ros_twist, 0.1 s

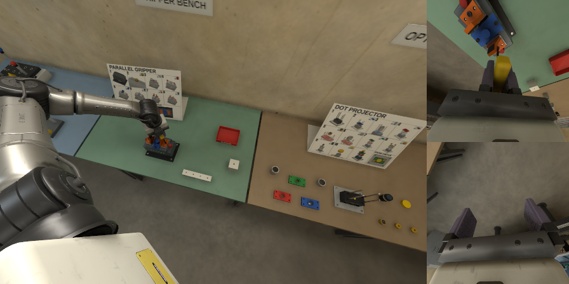R 368 -455 409, 0 0 -100, 0 -100 0, 94. L 308 501 219, -1 0 -100, 95 -31 -1, 17. Base. Head 45 64. Camera 204 44 941, 31 31 -90, 71 -71 0

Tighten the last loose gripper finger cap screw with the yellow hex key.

right_twist: {linear: {x: 0.000, y: 0.000, z: 0.000}, angular: {x: 0.00, y: 0.00, z: 0.00}}
right_gripper: {position: 0.094}
left_twist: {linear: {x: 0.000, y: 0.000, z: 0.000}, angular: {x: 0.02, y: 0.03, z: -2.26}}
left_gripper: {position: 0.008}
cmd_vel: {linear: {x: 0.000, y: 0.000}, angular: {z: 0.00}}
head: {pan: 0.00, tilt: 0.00}
